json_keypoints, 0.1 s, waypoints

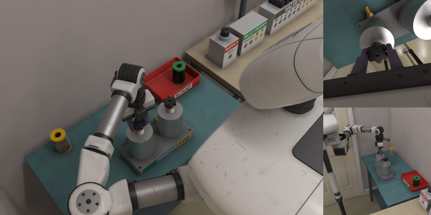R 601 16 201, 0 0 -100, -28 -96 0, 40. Base. Camera 63 401 1091, 46 -42 -78, -71 -70 -4
{"arm": {"points": [600.7, 16.5, 321.4, 609.5, 45.3, 201.4, 592.4, -12.5, 201.4]}, "base": [0.0, 0.0, 0.000]}

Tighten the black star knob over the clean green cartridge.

{"arm": {"points": [599.7, 16.6, 320.5, 614.1, 37.5, 200.5, 585.8, -4.7, 200.5]}, "base": [-0.3, 0.0, 0.000]}
